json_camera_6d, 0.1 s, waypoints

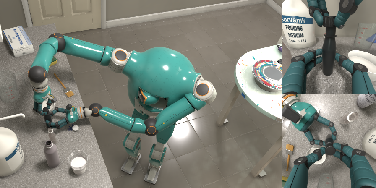R -454 71 1351, -10 65 75, -47 63 -61, 16, tips 0 -16 145, 12 18 146, -12 17 145. L -459 126 1415, -98 19 -11, -22 -76 62, 27, tips 0 22 145, 12 -22 146, -12 -22 146. Camera 1246, 10 -66 -75
{"right": {"position": [-0.454, 0.071, 1.351], "rotation": [0.874, 0.421, -0.243, -0.475, 0.631, -0.613], "gripper": 0.016, "thumb": [0.000, -0.016, 0.145], "index": [0.012, 0.018, 0.146], "middle": [-0.012, 0.017, 0.145]}, "left": {"position": [-0.459, 0.126, 1.415], "rotation": [-0.039, -0.626, -0.779, -0.219, -0.755, 0.618], "gripper": 0.027, "thumb": [0.000, 0.022, 0.145], "index": [0.012, -0.022, 0.146], "middle": [-0.012, -0.022, 0.146]}}

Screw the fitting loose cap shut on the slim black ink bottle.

{"right": {"position": [-0.455, 0.071, 1.351], "rotation": [0.874, 0.421, -0.243, -0.475, 0.633, -0.611], "gripper": 0.002, "thumb": [0.000, -0.001, 0.139], "index": [0.012, 0.006, 0.142], "middle": [-0.012, 0.007, 0.142]}, "left": {"position": [-0.460, 0.129, 1.417], "rotation": [-0.041, -0.624, -0.780, -0.224, -0.755, 0.616], "gripper": 0.012, "thumb": [0.000, -0.004, 0.133], "index": [0.012, -0.001, 0.138], "middle": [-0.012, 0.000, 0.138]}}
